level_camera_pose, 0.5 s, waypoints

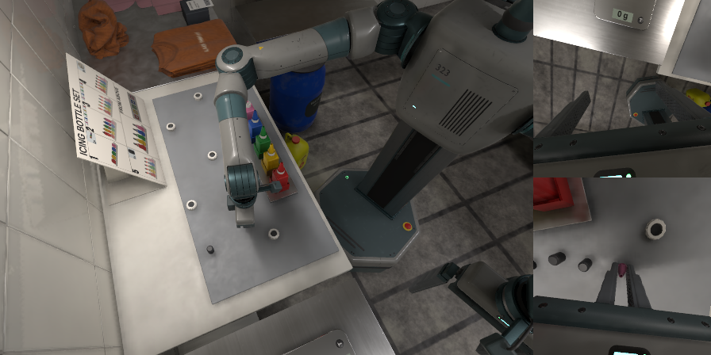R -47 850 323, 0 100 0, 7 0 -100, 17. L 343 579 39, 0 100 0, -69 0 73, 128. Base. Camera 876, 2 87 49, 100 -2 0
R488712331500600500507500400017 L586645260500600500431500573128 B500500500

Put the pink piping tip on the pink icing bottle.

R488694344500600500507500400013
